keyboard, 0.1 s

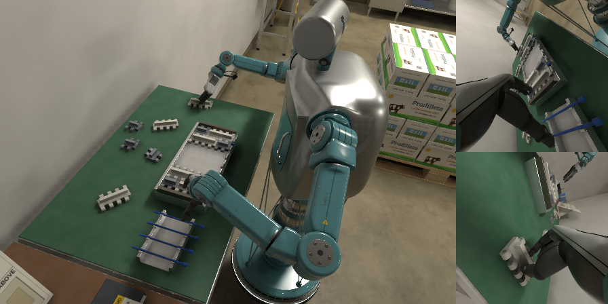R -52 883 1319, -49 87 10, -20 0 -98, 10, tips 15 29 124, 15 64 125, 6 44 75. L -58 784 632, -42 91 0, -1 -1 -100, 96, tips 15 12 123, 21 -106 124, 4 -106 125. Base. Camera 911, 6 67 74, 100 -8 0

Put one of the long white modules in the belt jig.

R> x1 thumb 0 2 0 index 1 -2 0
